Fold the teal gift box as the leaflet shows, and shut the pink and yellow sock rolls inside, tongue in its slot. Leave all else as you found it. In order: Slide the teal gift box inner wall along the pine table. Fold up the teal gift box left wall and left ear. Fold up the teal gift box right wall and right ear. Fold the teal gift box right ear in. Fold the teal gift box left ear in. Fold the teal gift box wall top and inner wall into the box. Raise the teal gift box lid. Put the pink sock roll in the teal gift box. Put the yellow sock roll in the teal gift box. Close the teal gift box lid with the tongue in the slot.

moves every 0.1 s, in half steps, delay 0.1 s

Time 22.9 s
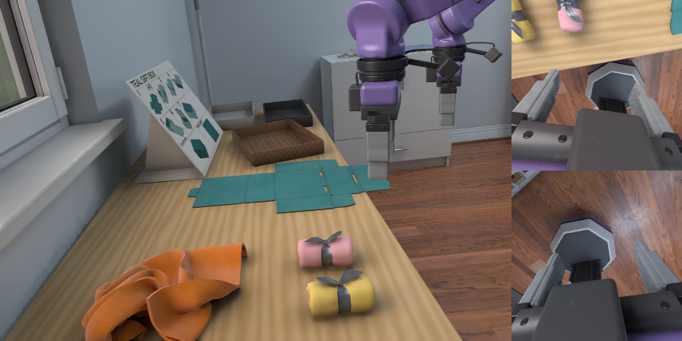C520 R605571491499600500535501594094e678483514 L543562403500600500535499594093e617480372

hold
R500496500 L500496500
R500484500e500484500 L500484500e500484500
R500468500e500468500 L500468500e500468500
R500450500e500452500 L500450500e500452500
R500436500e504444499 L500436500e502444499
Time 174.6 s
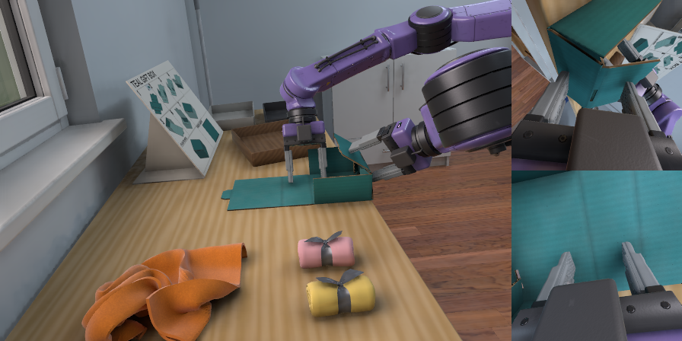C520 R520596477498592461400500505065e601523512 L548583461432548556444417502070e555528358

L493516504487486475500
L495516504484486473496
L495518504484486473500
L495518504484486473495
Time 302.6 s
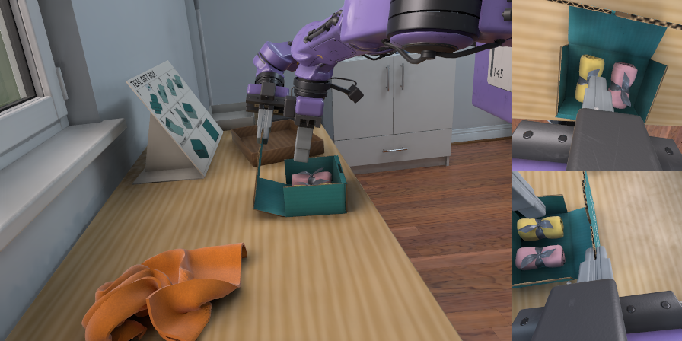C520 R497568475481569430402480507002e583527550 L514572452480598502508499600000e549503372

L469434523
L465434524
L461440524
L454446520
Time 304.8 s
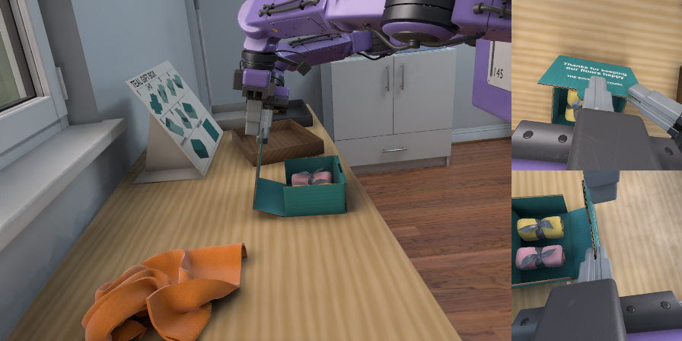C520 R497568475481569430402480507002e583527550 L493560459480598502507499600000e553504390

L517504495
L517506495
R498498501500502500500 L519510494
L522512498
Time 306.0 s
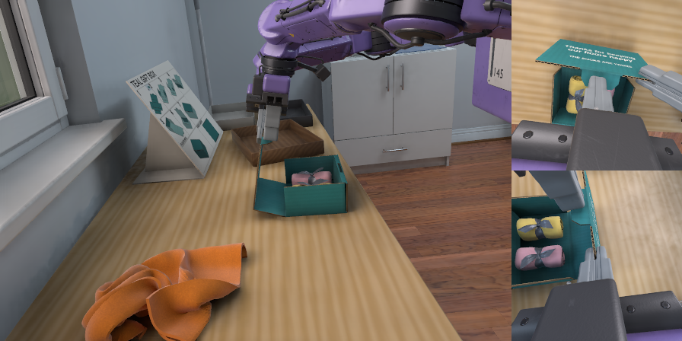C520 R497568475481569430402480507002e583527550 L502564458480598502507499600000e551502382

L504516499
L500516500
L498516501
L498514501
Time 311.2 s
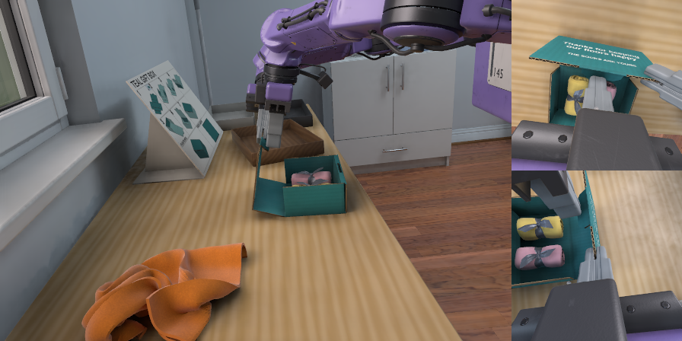C520 R497568475481569430402480507002e583526550 L502567458480598502507499600000e550504382

L516480498
L522480498
L528482496
L532490497e497494482
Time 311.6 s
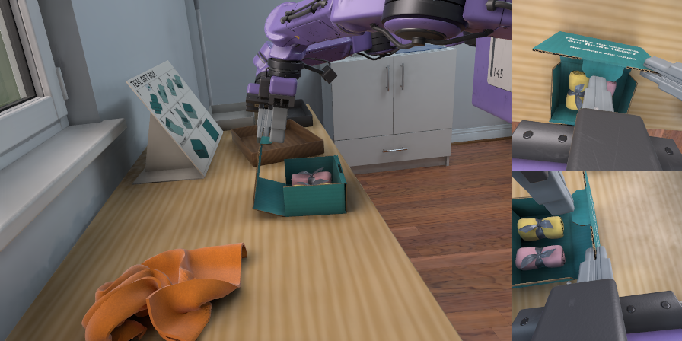C520 R497568475481569430402480507002e583527550 L506564458480598502507499600000e551501380

R500500500500500500528 L534496496500500500540
L530502497500500500540
L522504498500500500540
L515504500499500498540
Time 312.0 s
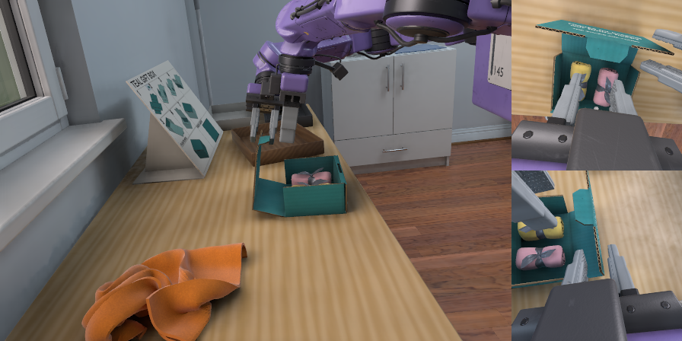C520 R497568475481569430402480507030e583526550 L510564457480598502507499600058e550501377

hold
hold
L500500500500500500500
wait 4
R502496499 L506502498
R502490501502500499500 L513504496
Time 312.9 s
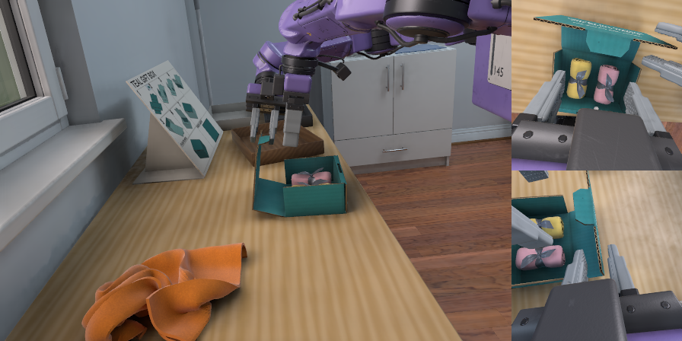C520 R497568475481569430402480507030e583526550 L511564457481598502507499600080e550501377

R503480503503500497500 L522508498501500502500
R506470505 L530510497
R507460504505500494500 L537514500501500504500
R509456504505500494500 L544518500499500504500
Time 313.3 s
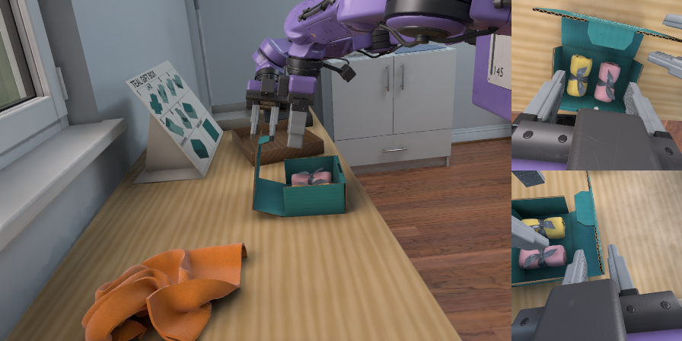C520 R497566476482570431402481507030e583525550 L514565457480598502507499600080e550501376

R506456500507500494500 L548520501499500504500
R501464498508500491500 L548518499499500504500
R489478491511500488500 L548518499501500504500
R479492483514500483500 L547518497501500504500
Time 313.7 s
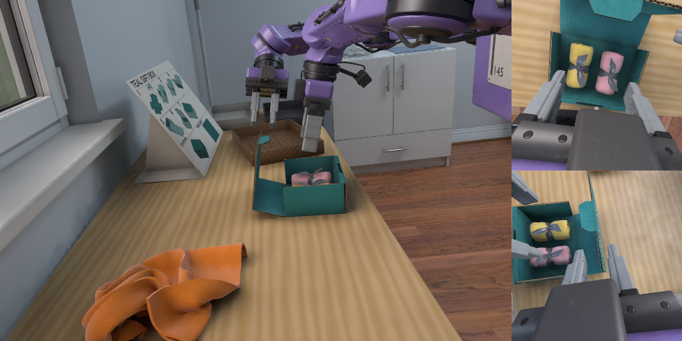C520 R498559476484572433402484507030e583521550 L521568457477597502507500600080e550501375

R471502477517500480500e441492453 L545518497501500504500
R466506474519500480500 L545518497
R463510473519500480500 L548520499499500504500
R463512473519500480500 L549520498
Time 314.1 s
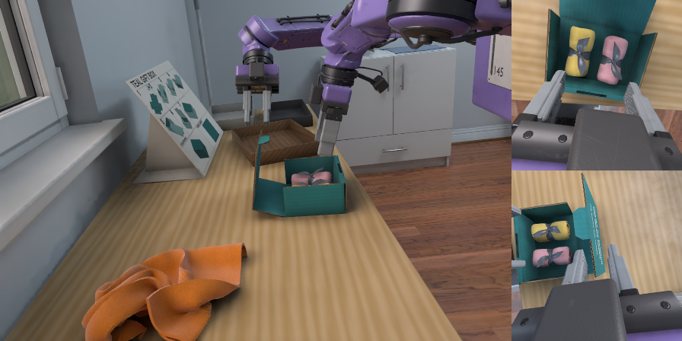C520 R493559473493580440400495505030e572519541 L529571457475597503507499600080e550501374

R463512473519500480500 L551522498499500504500
R465516473519500480520 L549520498501500504500
R468520476518500482500 L548522499501500504500
R473528479516500483500 L542524500
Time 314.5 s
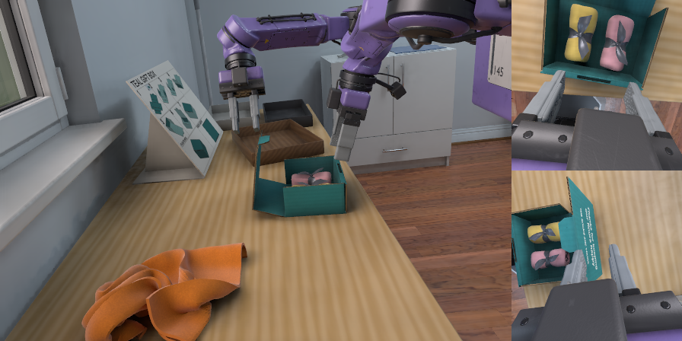C520 R487561468502586449400506505050e562517529 L537575457472596502507500600080e550501374

R480536483515500485500 L534530501501500502500
R485542485513500488500 L524536504501500502500
R487546485513500488500 L515540502
R489546482511500488500 L504542501
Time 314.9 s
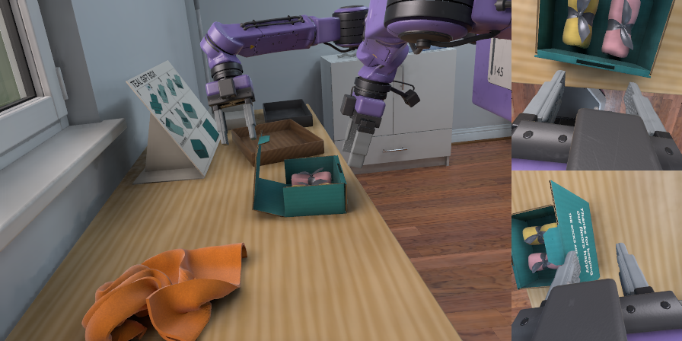C520 R484567465510589456401514506050e557517519 L543580457471596503507499600080e549503376

R488544481511500488500 L496540501e496530507
R491540482510500491500 L488534501
R492532488509500493500 L486526502
R494524493507500496500 L486518502
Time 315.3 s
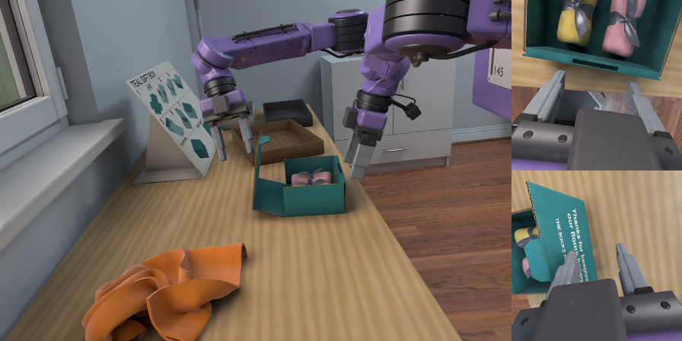C520 R483573463515591461402519506050e554519511 L542585457471596503507499600080e549506377

R497514497
hold
L498500501
hold
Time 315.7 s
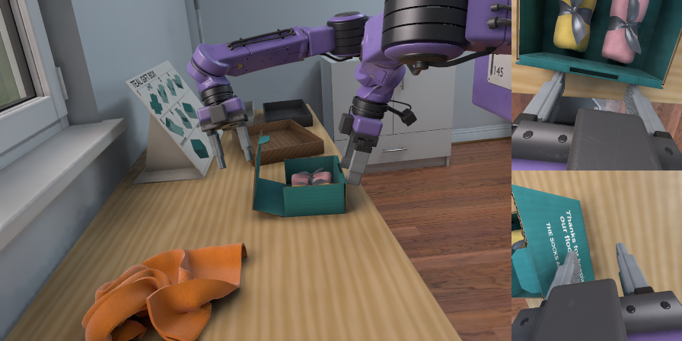C520 R482576462517592464402521507050e553520507 L540588457471596503507499600080e549508377

R500500500
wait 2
R512500499
R527500499499500498510
R531498499499500496500
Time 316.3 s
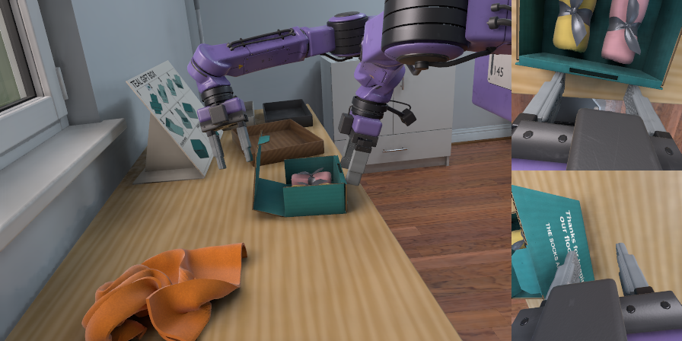C520 R482576462517592464402521507050e553520507 L540588457471596503507499600080e549508377

R530496502500500492510
R523496502499500490500
R520498498499500488510
R518502497498500486500e500512494
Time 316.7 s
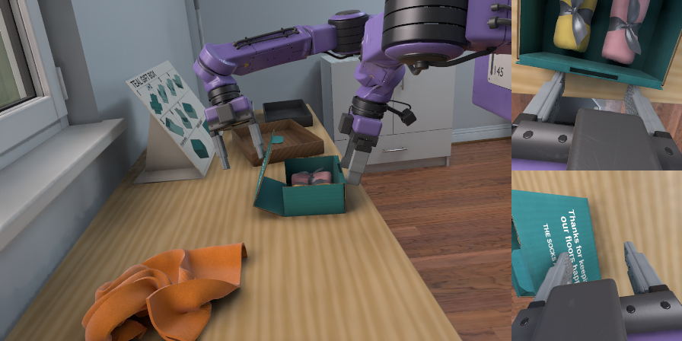C520 R487576462520591463403525507080e554519512 L540587458471596503507499600080e549508377

R520504496498500486510
R520508498500500485500
R520510498501500487500
R524514497500500485500
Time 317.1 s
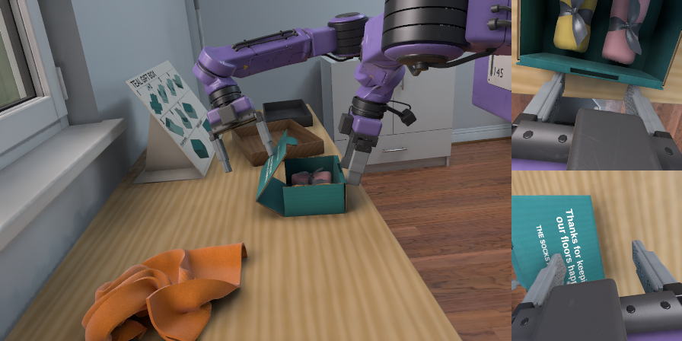C520 R490576461526589463405531507090e554520511 L540588457471596503507499600080e549508377

R528516496498500486500
R532516495498498484500
R532516497498500486500
R530518497500500485500
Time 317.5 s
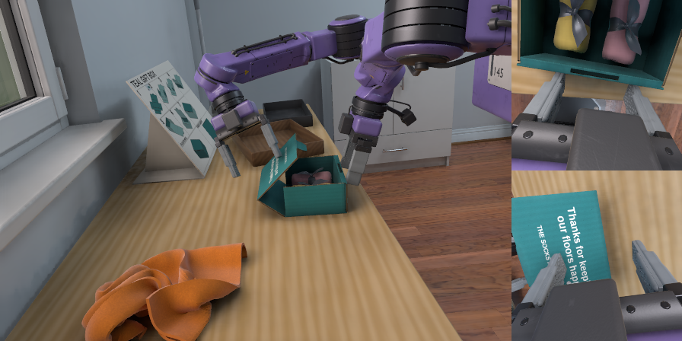C520 R494579461534586462408539507090e554522511 L540587457471596503507499600080e549508377

R530518497500500485500
R533516499499500488500
R534510496499500488500
R530508497499500490500
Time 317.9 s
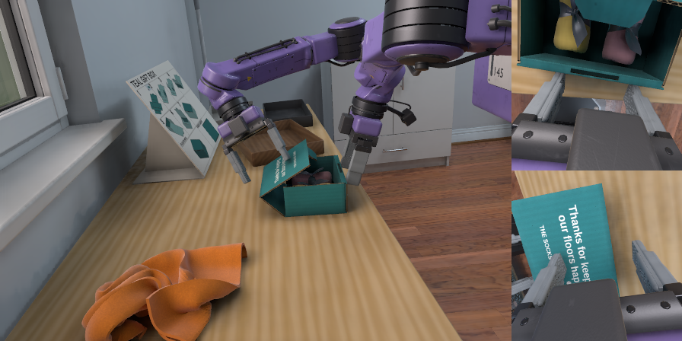C520 R499581461540583462411545507090e554523512 L540587457471596503507499600080e549508377

R525508499500500492500
R520508498
R518504499499500496500
R520498498
